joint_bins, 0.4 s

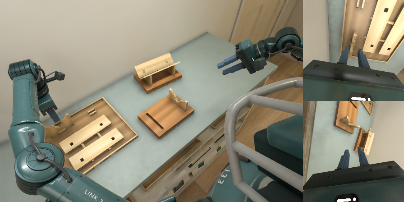R joints 116 66 -91 112 -65 60 -97, 471 -178 191, 43 61 -67, 39 55 74, 26. L joints 121 44 -126 48 -65 95 -74, 554 462 109, 0 0 -100, -95 -31 0, 27. Torso joints 254. Base. Camera 20 260 672, 63 -20 -75, -35 -94 -3

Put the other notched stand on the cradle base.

128 128 128 128 128 128 128 61 124 128 128 122 128 127 127 63 128 128 128 128
